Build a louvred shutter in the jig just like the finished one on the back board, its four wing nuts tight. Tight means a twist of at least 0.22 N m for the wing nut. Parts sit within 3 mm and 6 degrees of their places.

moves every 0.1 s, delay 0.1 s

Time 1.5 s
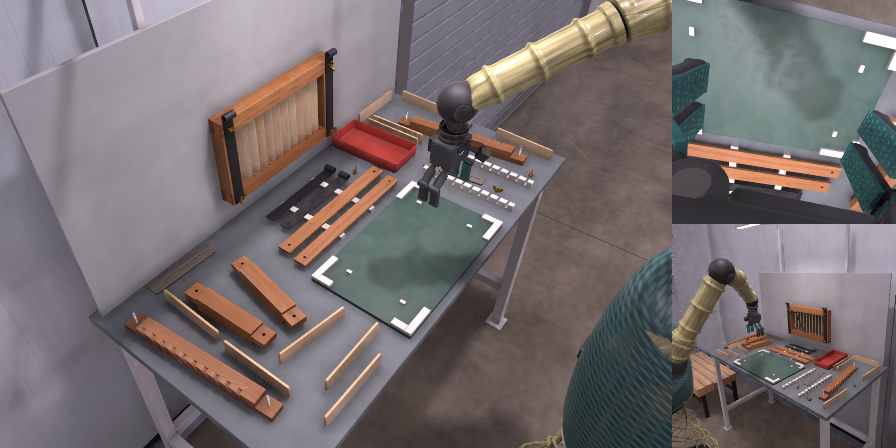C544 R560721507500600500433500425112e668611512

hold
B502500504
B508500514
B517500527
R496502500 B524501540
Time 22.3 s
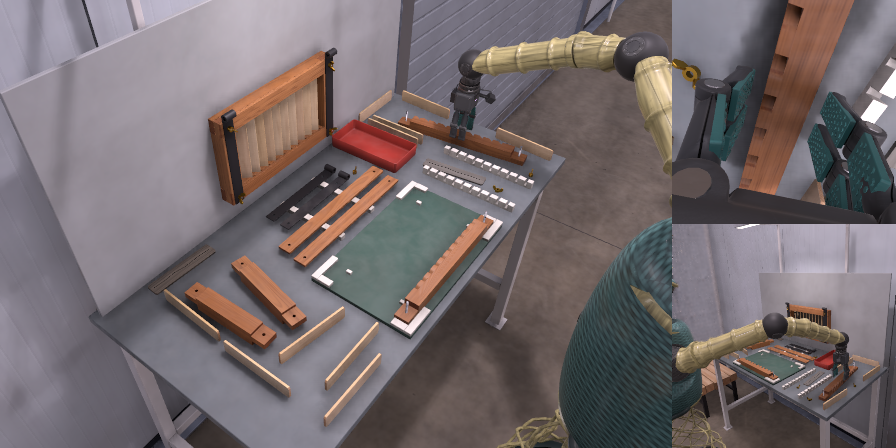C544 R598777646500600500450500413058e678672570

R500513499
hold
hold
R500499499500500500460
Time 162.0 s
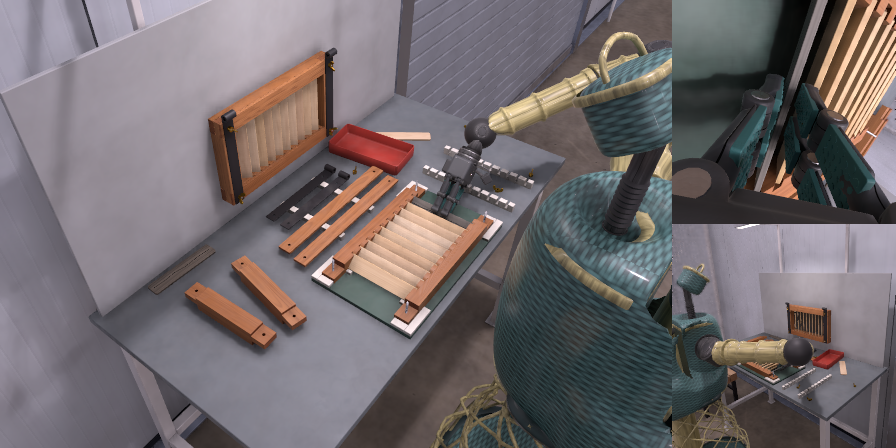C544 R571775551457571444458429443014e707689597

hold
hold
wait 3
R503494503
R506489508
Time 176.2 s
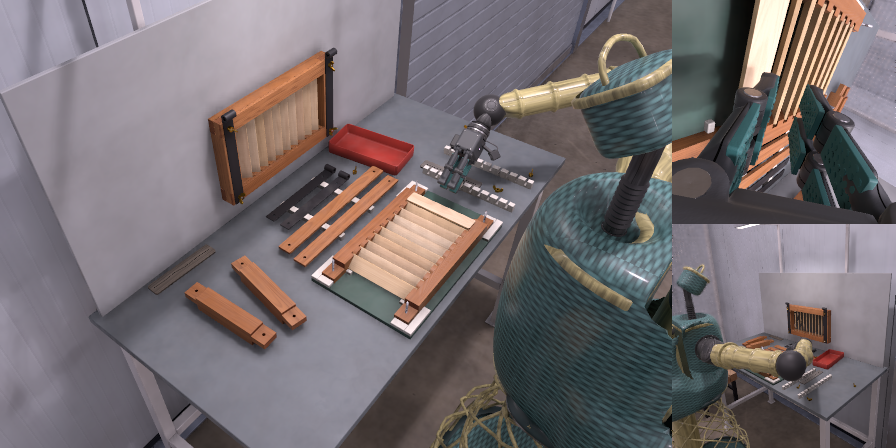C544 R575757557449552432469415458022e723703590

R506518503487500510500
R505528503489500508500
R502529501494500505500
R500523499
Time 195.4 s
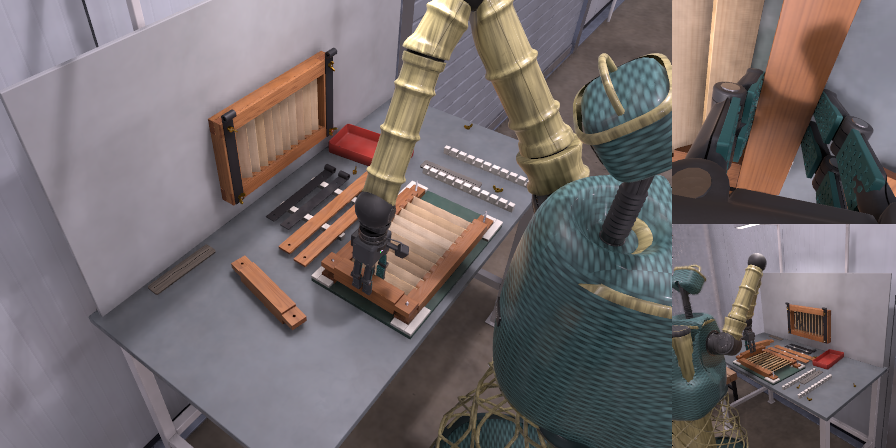C544 R518768480498600502440501420043e560606522

R501500498
R501501498499500499500
R500501499498500498500
R499502499498500498500
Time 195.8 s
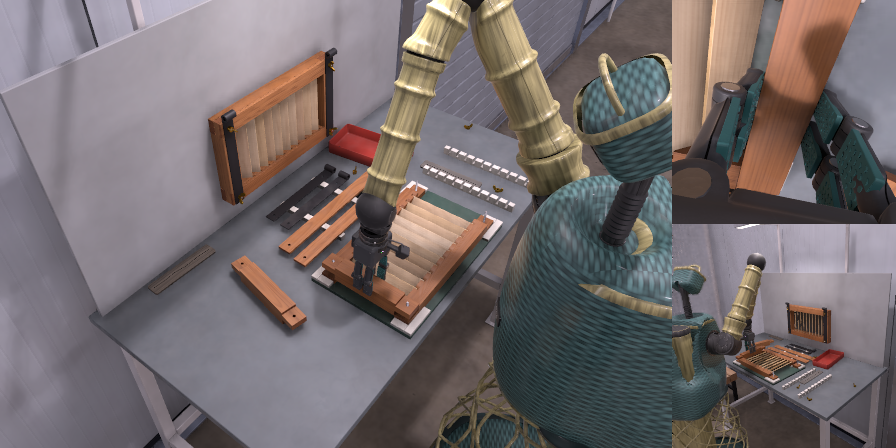C544 R518768480499600502440501420043e559606523

R499505500498500498500
R499507501e492507507
R499507500e492505500
R500507500e493503496
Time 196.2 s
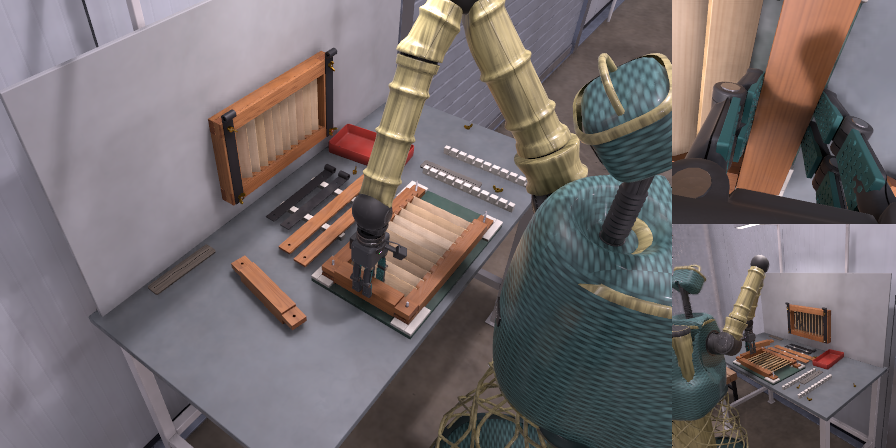C544 R517771480501600500440501420043e556609526

hold
hold
R500501500500500500510
R500501500500500500507
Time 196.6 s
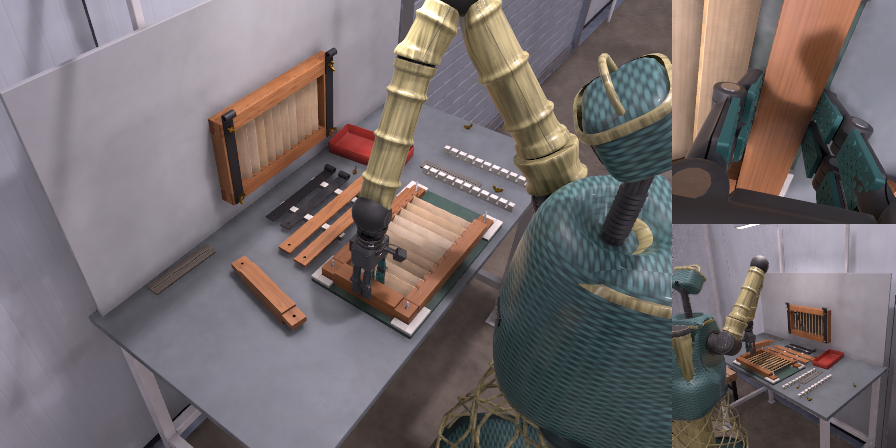C544 R517772480501600500440501420044e555610525

hold
hold
R501499499
hold
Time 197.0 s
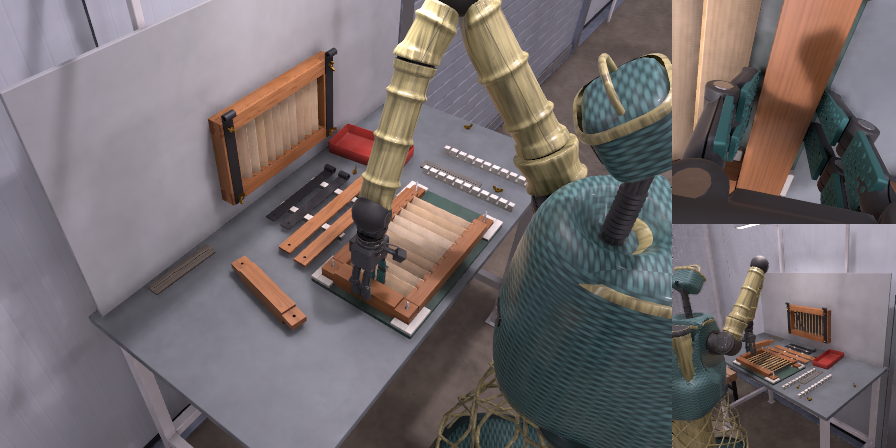C544 R517773480501600500440501420050e555610525

hold
R500500500
hold
R500498500
R500489500
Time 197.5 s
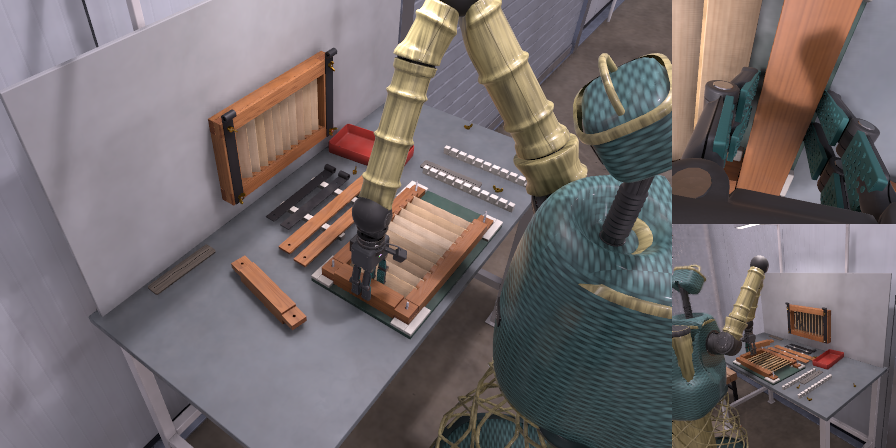C544 R517772480501600500440501420050e555610525

R498479500500500500510
R490473500500501500500e520497521
R478472500500502500500e515501521
R464481500500504500500e499507514
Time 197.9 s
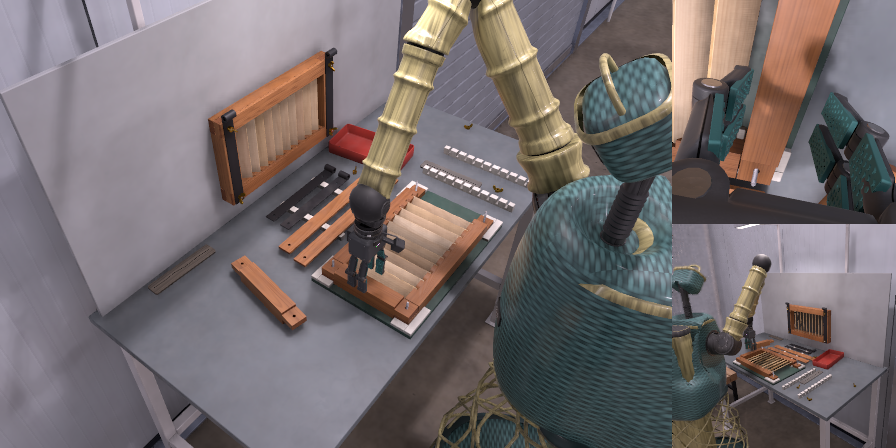C544 R513761480501600500439501421060e563608533

R455492500500505500500e484512505
R450498500500505500500e477514501
R450498500500504500500e476515498
R451498500500505500500e476514497
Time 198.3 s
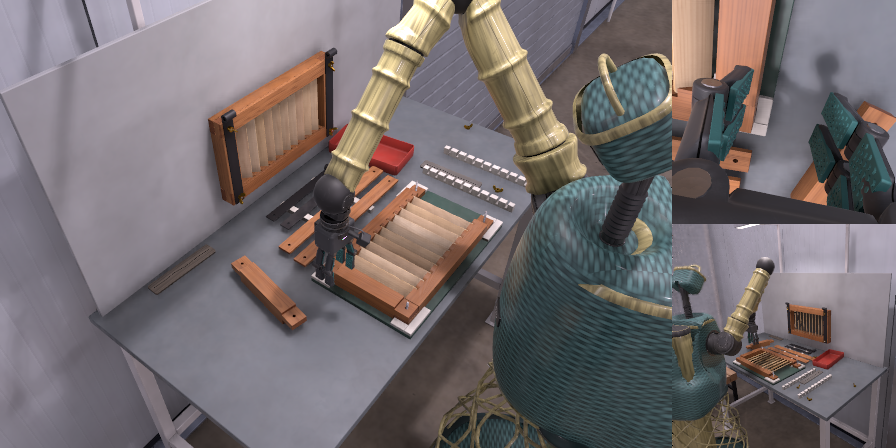C544 R491759480501600500433501426060e555614534

R452498500500505501500e477515496
R452498500500504501500e477515495
R451498500500504501500e477515493
R454498500500505501500e478514493
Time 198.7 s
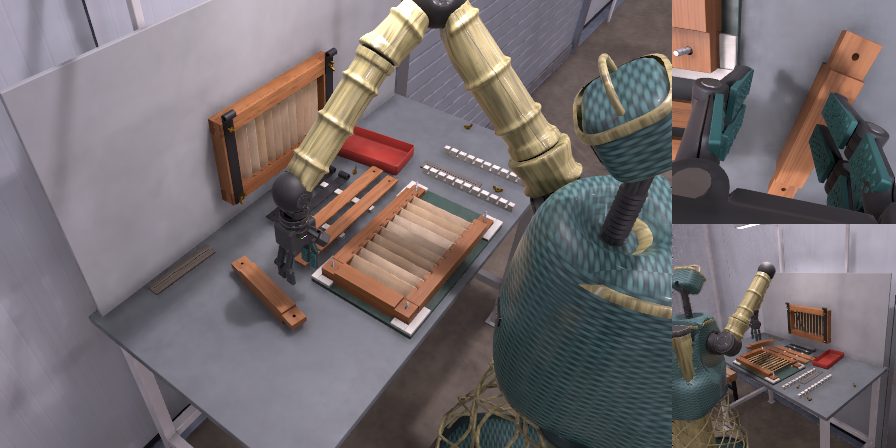C544 R470758480501600500428501431060e544621532

R460499500500504501500e481514493
R470499500500503501500e486510494
R480499500500502501500e490507496
R490499500e495503498
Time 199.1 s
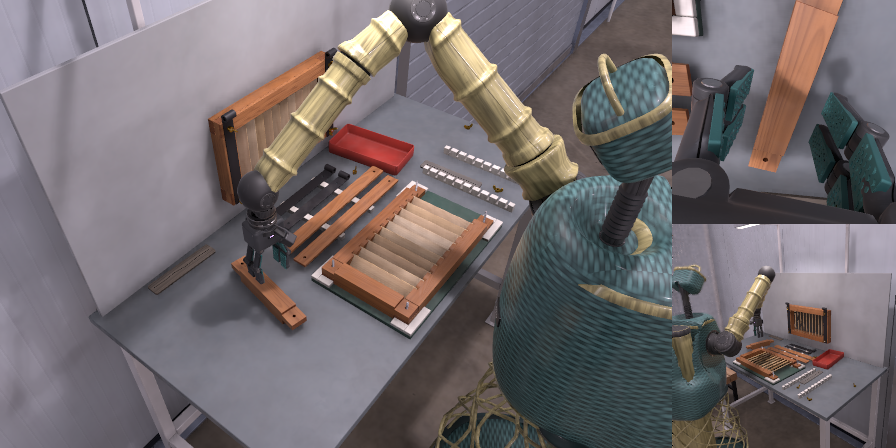C544 R456757480501600500425501434060e537626530

R498500500e499500499
Re501500499
hold
R500502499
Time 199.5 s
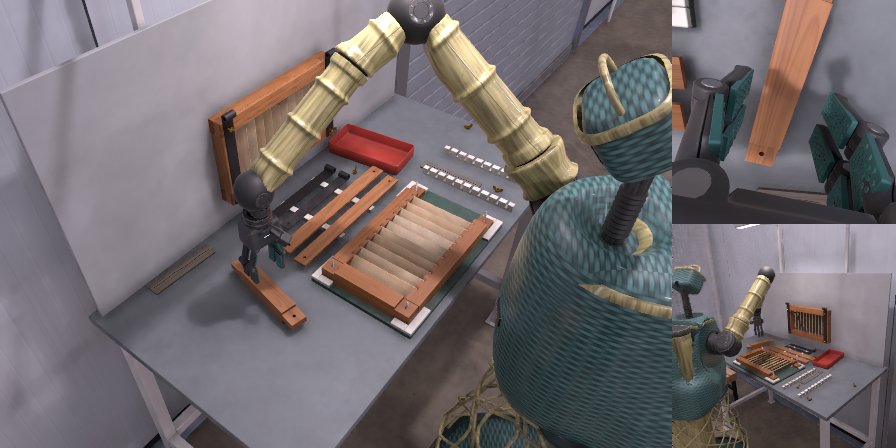C544 R455758480501600500425500434060e537627530

R500511500
R500522500
R500530500e485512496
R500533500e484514496
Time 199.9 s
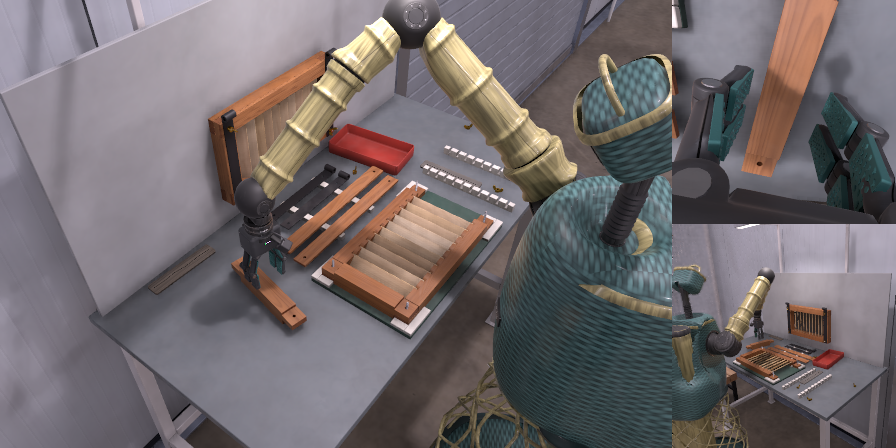C544 R455766480501600500425500434060e533630528

R500527500e487512495
R500519499e491509496
R501510499e495505498
Re499501500
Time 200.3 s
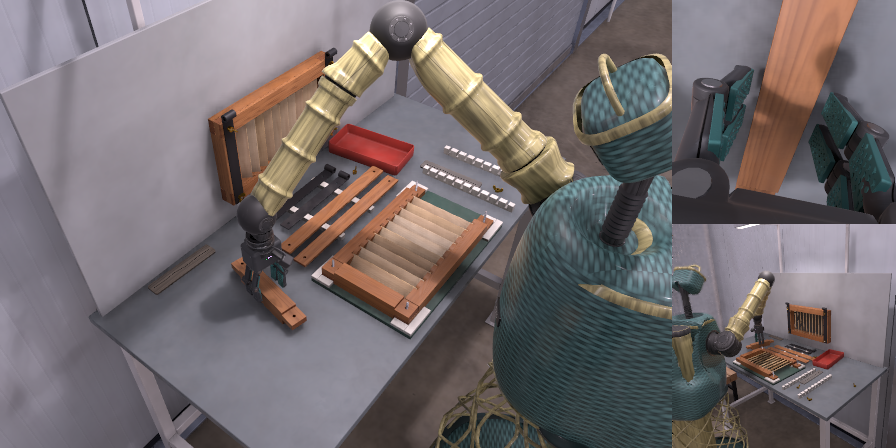C544 R455776480501600500425500434060e528634527

hold
R500499500501500500460
R500500500501500500460
R500500500500500500460
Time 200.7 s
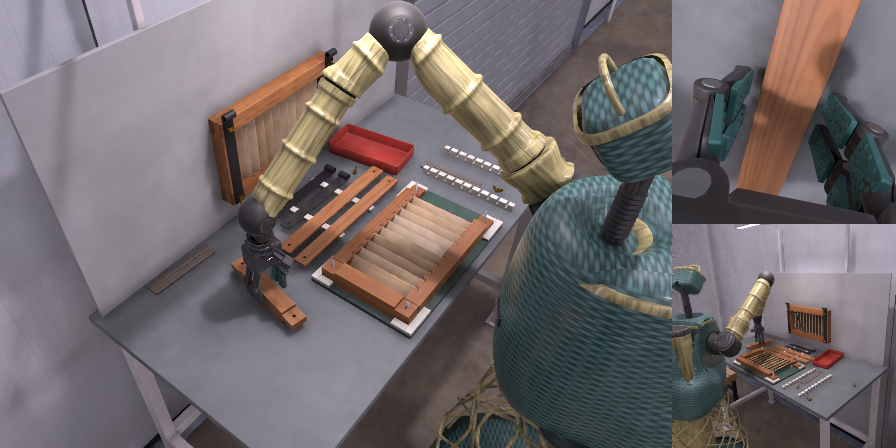C544 R455776480501600501425501434044e528634526

R500499500500500500460
R500499500500500500490
R500499500500500500490
R500499500500500500490
hold
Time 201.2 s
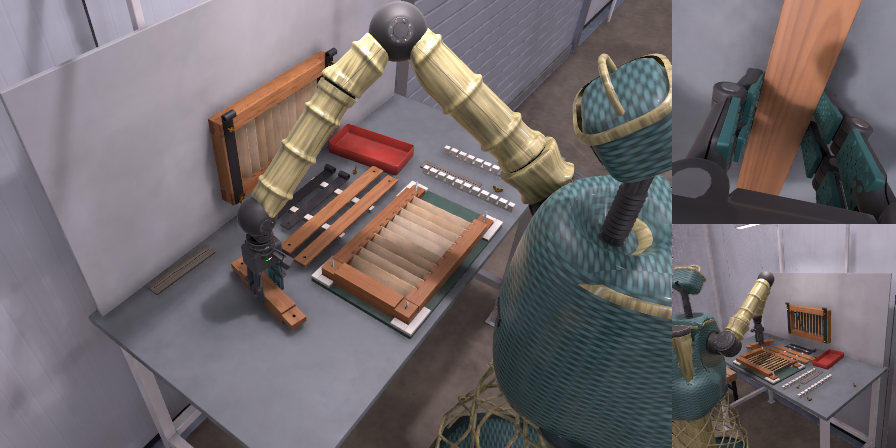C544 R455776480501600500425501434043e528634526

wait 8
R500488499
R500477499e511490506
R501466499e516486508
R501460500e519484507
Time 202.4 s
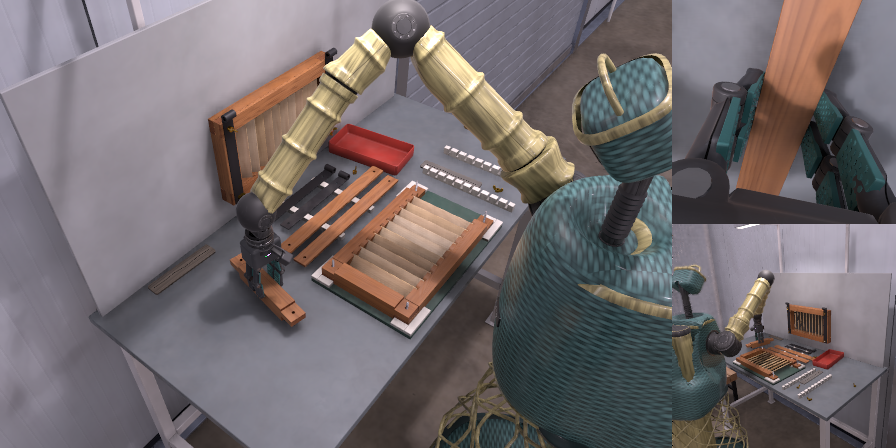C544 R455769480501600500425501434043e532630528

R500459500e519484506
R500462499e517486505
R500470499
R500480500
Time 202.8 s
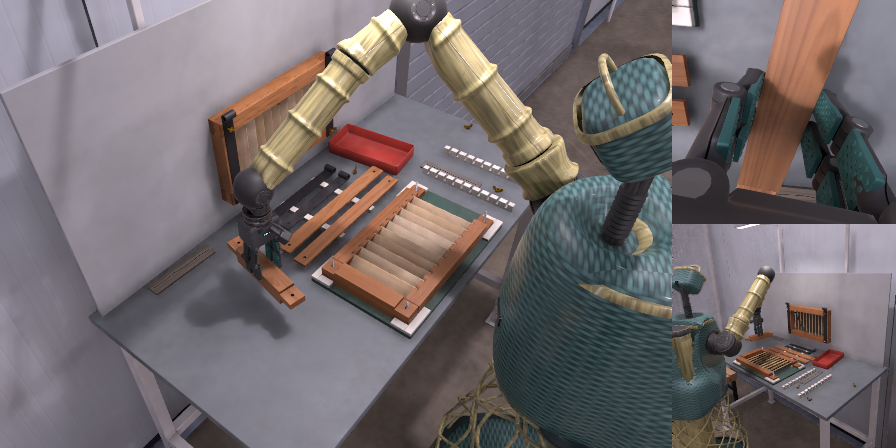C544 R455752480500600500425500434043e540624530

R500490500
hold
hold
hold
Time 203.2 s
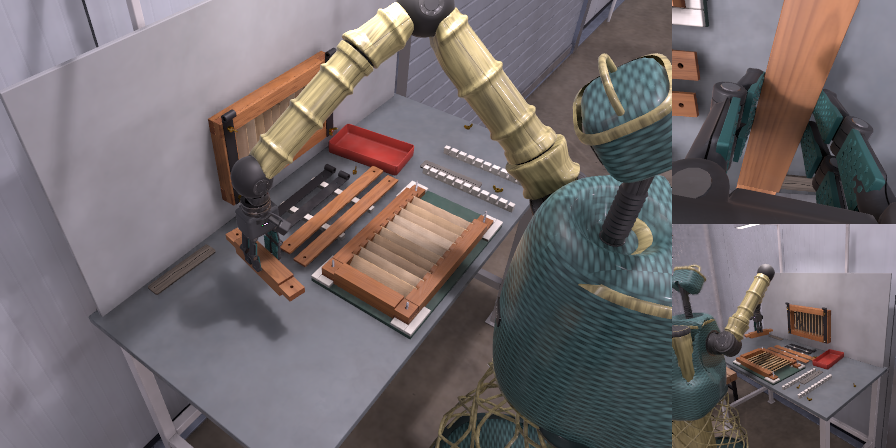C544 R455748480501600500425501434043e541623530

hold
B499500497
B498500489
B495500477
R501498501 B492500464
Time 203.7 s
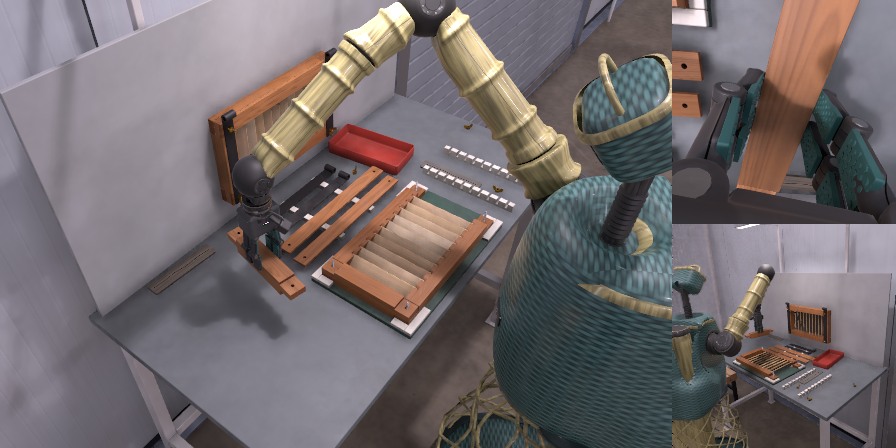C544 R457749484501600501423501436043e546623533

R502498502499501501500 B490500453
B488501444
B486501436
R501498500 B485501431
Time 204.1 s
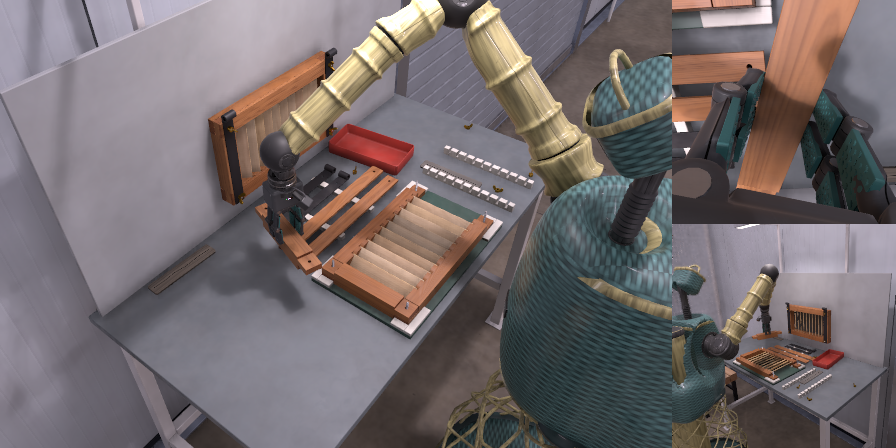C544 R473749510500600500414500449043e570623545

B485501427
R501499500 B484501424
R501499500 B484501426
B484501428
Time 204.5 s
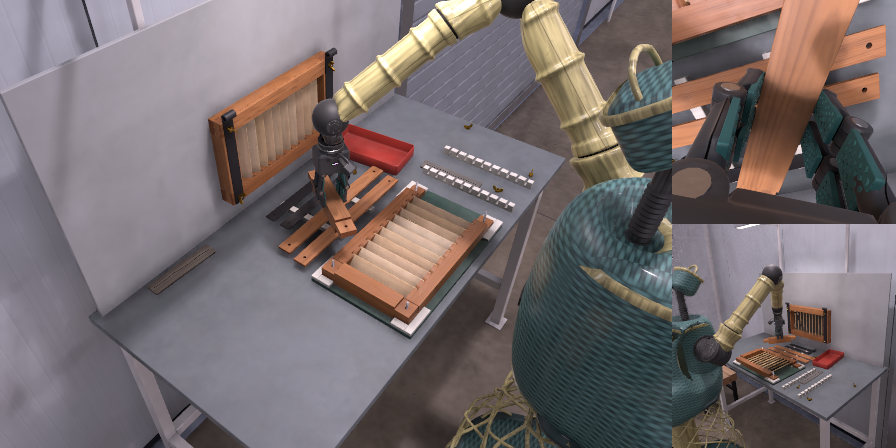C544 R502749541500600500405500470043e606623554

B485501433
B487501439
R499499499 B489501449
B491501459
